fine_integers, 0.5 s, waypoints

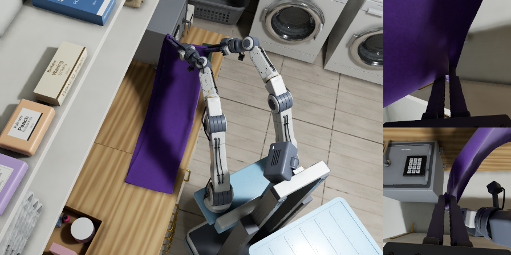R 895 -74 1228, 63 49 -61, -60 80 3, 8. L 1021 61 1224, 96 17 -23, -18 98 1, 6. Camera -146 737 2822, 38 -29 -88, -48 -87 8
89501,-7432,122759,-6916,21445,3792,768,102108,6101,122369,-1526,17991,1367,641

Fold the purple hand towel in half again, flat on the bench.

89557,-8041,127130,-6617,20921,3695,371,102448,6279,126563,-1495,16757,1362,614
